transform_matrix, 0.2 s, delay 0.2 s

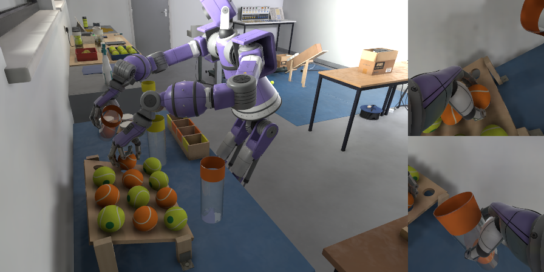R 644 102 188, -2 16 -99, 99 16 0, 68, tips 14 4 124, 24 87 125, 7 87 125, -10 43 56. L 615 337 146, 0 0 -100, -99 -16 0, 55, tips 15 -13 124, 24 -84 126, 6 -84 125, -10 -41 61. Base. Camera 699 1194 668, -35 -81 -46, -92 39 0
right matrix: -0.155 0.988 -0.025 0.644 0.975 0.157 0.157 0.102 0.159 0.000 -0.987 0.188; gripper: 0.068; thumb: 0.014 0.004 0.124; index: 0.024 0.087 0.125; middle: 0.007 0.087 0.125; ring: -0.010 0.043 0.056
left matrix: 0.162 -0.987 -0.001 0.615 -0.987 -0.162 -0.002 0.337 0.002 0.001 -1.000 0.146; gripper: 0.055; thumb: 0.015 -0.013 0.124; index: 0.024 -0.084 0.126; middle: 0.006 -0.084 0.125; ring: -0.010 -0.041 0.061
base: 0.000 0.000 0.000

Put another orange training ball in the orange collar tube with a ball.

right matrix: -0.155 0.988 -0.025 0.643 0.975 0.157 0.156 0.102 0.158 0.000 -0.987 0.188; gripper: 0.053; thumb: 0.017 0.037 0.120; index: 0.023 0.071 0.124; middle: 0.005 0.072 0.122
left matrix: 0.164 -0.986 0.018 0.616 -0.982 -0.165 -0.091 0.314 0.093 -0.003 -0.996 0.221; gripper: 0.042; thumb: 0.015 -0.023 0.123; index: 0.023 -0.078 0.125; middle: 0.006 -0.077 0.124; ring: -0.010 -0.042 0.056
